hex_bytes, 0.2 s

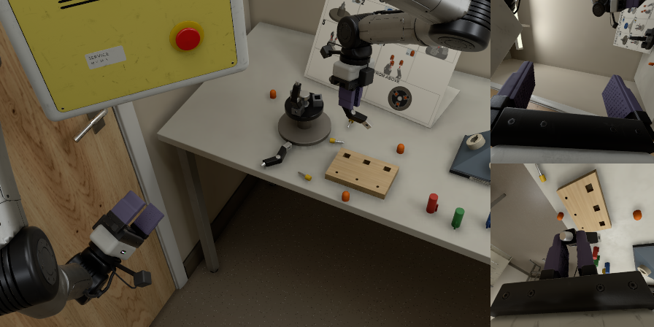R 173 898 1009, -10 96 -28, 71 26 65, 15. L -262 810 646, 69 -37 62, 10 90 42, 94. Base. Camera 1100, -6 73 68, 100 9 0

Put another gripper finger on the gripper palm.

8C084D7A48626C440DFFF800800800800800800000800800800
